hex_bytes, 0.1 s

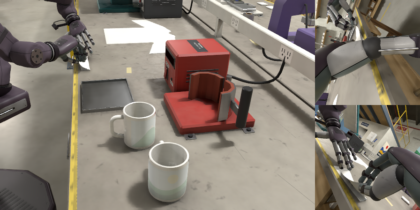R -292 440 1094, 31 75 59, 34 -67 66, 0, tips 16 34 141, 23 47 143, 5 43 141, -12 42 136, -27 45 121. L -304 505 1316, 47 88 -8, -17 17 97, 114, tips 127 22 46, 25 -150 119, 4 -171 116, -18 -155 118, -41 -136 96. Camera 1366, 1 50 87, 100 -3 0

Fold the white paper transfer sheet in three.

7F47F17FD7D98177ECFFF800800800800800800800800800800800800800800800800800800800800800000800800800800800800800800800800800800800800800
